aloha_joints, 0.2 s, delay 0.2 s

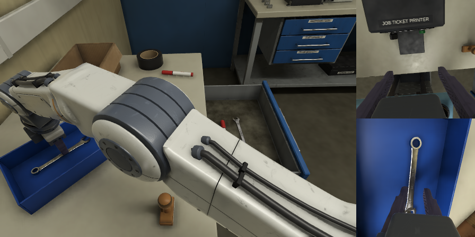R joints 29 63 44 -6 53 -75, 870 -530 904, 27 -24 -93, 70 -62 36, 27. L joints -44 20 69 0 91 44, 591 -119 1162, 0 0 -100, 0 -100 0, 80. Torso joints 666. Camera 503 -180 1348, 6 -72 -70, -100 -4 -5
[-0.773, 0.343, 1.207, 0.000, 1.592, 0.773, 1.00, 0.502, 1.102, 0.765, -0.098, 0.920, -1.300, 0.34, 0.666]

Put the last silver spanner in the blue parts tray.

[-0.773, 0.342, 1.208, 0.000, 1.591, 0.773, 1.00, 0.550, 0.855, 1.005, -0.098, 0.935, -1.234, 0.34, 0.666]
